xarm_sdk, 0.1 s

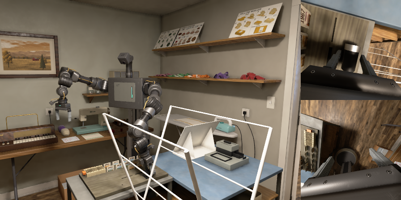R 580 -255 1142, 0 0 -100, 0 -100 0, 110. L 530 436 857, -26 16 -95, 52 85 0, 58. Base. Camera 1711 1011 1502, -89 -43 -14, -43 90 0
right.set_servo_cartesian([579.6, -255.1, 1141.7, -180.0, 0.1, 0.0])
right.set_gripper_position(850)
left.set_servo_cartesian([530.3, 435.5, 856.6, 180.0, -17.8, 148.7])
left.set_gripper_position(451)
base.move(0.0, 0.0, 0.0)

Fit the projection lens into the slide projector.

right.set_servo_cartesian([579.5, -255.0, 1141.7, -180.0, 0.1, 0.0])
left.set_servo_cartesian([529.5, 435.4, 856.4, 180.0, -17.8, 148.8])
left.set_gripper_position(141)
